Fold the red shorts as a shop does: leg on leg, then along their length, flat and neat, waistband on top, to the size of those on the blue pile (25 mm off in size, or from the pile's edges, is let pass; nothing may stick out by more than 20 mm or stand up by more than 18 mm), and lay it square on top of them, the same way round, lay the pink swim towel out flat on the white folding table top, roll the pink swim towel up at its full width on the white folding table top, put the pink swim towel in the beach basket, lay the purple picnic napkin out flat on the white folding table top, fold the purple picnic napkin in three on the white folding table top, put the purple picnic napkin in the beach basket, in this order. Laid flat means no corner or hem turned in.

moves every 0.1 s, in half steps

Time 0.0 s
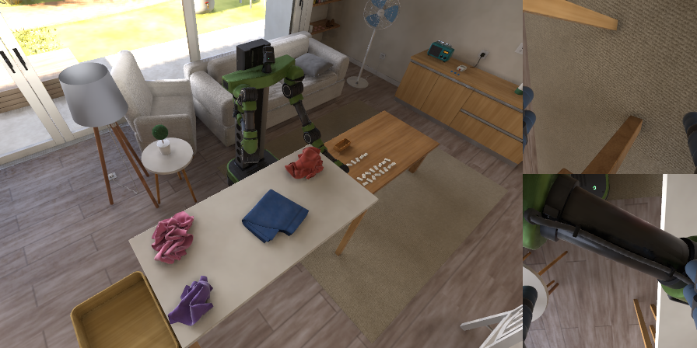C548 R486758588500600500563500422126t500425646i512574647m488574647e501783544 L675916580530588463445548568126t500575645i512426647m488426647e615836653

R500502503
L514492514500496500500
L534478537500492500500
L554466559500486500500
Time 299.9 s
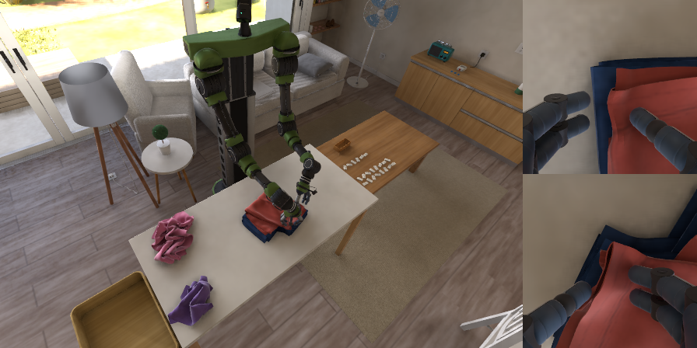C548 R559820453504600503401504511033t500475645i512525647m488525647e491755524 L578822486506596473430485430035t500526645i512475646m488475646e561772597

hold
R504490499 L505492506
R509480498 L507480509
R512472496 L509472511
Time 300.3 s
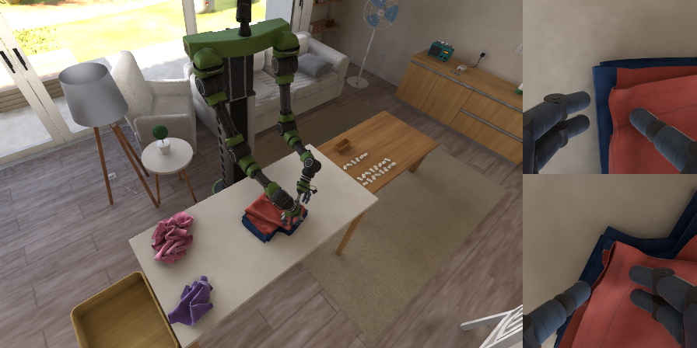C548 R560818452504600503401504511034t500474646i512525647m488525647e491755523 L579820487507596473430485430035t500526645i512475646m488475646e561772598

R512470496 L510470513
R509468495 L509468511
R508466497 L507468509
R506464498 L506468508
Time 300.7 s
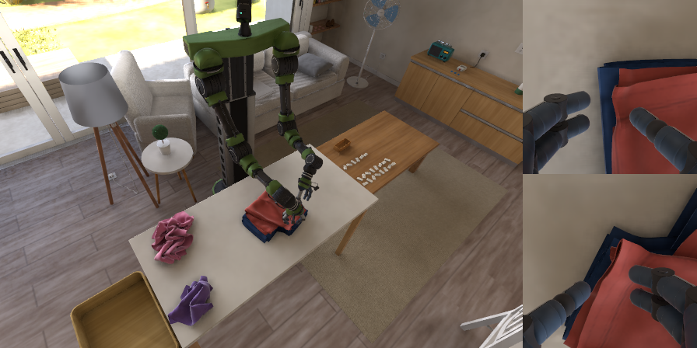C548 R561813451504600503401504511034t500474646i512525647m488525647e493754522 L580814488507596473430485430035t500526645i512475646m488475646e561772599

R504464499 L506468508
R506466501 L506468508
R506466501 L506468508
R504468502 L505466506
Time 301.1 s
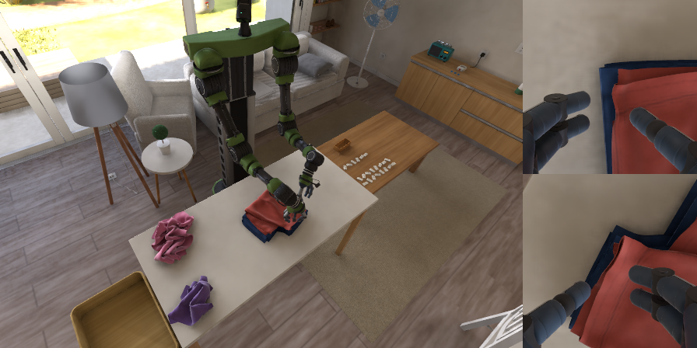C548 R562808451504600503401504511034t500474646i512525647m488525647e493753522 L580810489506596473430485430035t500526645i512475646m488475646e561772599

R503468500 L505468506
R503478500 L505478506
hold
R501496502
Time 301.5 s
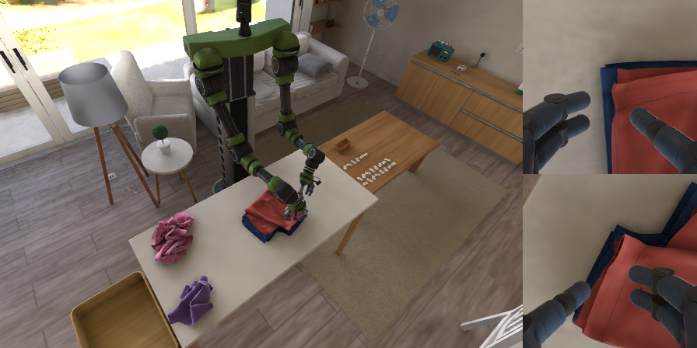C548 R562804450504600503401504511034t500474646i512525647m488525647e494753521 L581805489506596473430485430035t500526645i512475646m488475646e561772598

L502500503
hold
hold
R472484500498506501500t500492500i500508500m500508500 L506486521504486502500t500509500i500491500m500491500
R443470496500512503500t500483500i500517500m500517500 L511470537507474505500t500517500i500483500m500483500
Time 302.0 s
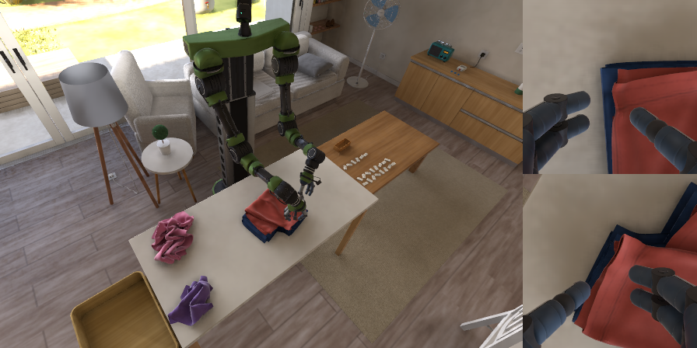C548 R562803450504600503401504511036t500473646i512526647m488526647e493753521 L581805490507596473431485429037t500528645i512474646m488474646e561772599

R418456493500518503500t500476500i500524500m500524500 L515456554509464508500t500524500i500476500m500475500
R411452494500520503500t500473500i500527500m500527500 L517450560509460508500t500527500i500473500m500472500
R410452492500520503500t500472500i500527500m500527500 L518450562510460510500t500528500i500474500m500474500
R410452492498518504500t500476500i500526499m500526499 L518452562510460510500t500523500i500478500m500478500
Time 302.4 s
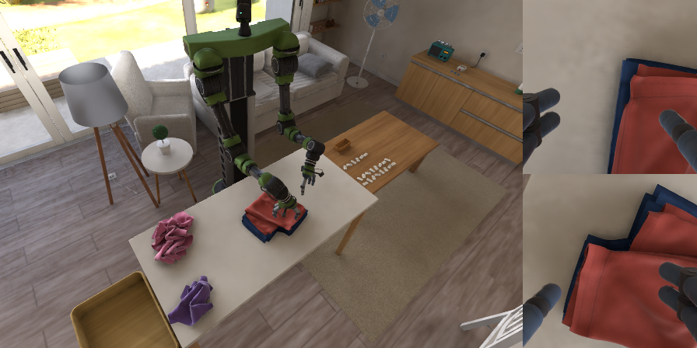C548 R548796449504600502402503521095t500443646i512555647m488555647e486758524 L583797499507598479448486416097t500558646i512444647m488444647e560773603

R409452491498518504500t500484500i500518499m500518499 L520452561510460510500t500514500i500486500m500486500
R409452491500518503500t500490499i500511499m500511499 L520452561509458508500t500509499i500489499m500489499
R407450492500520503500m500504500 L520450561511458507500
R408452493500520503500i500501500 L518450562511458507500i500496500
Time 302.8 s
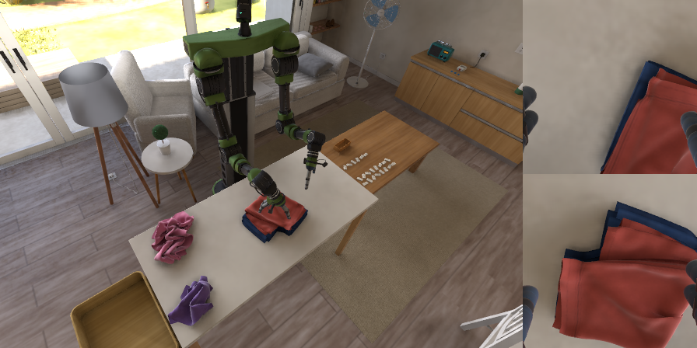C548 R533788447503600501405502531126t500425646i512574646m488574646e480761526 L586789508506599486469489406126t500574645i512427646m488427646e559774606

R408452493498520504500 L518450562512460509500t500501500m500499500
R410452492500520503500 L518452562510460510500
R410452492500520503500 L520452561510460510500
R410450489500518503500 L518452562510460510500
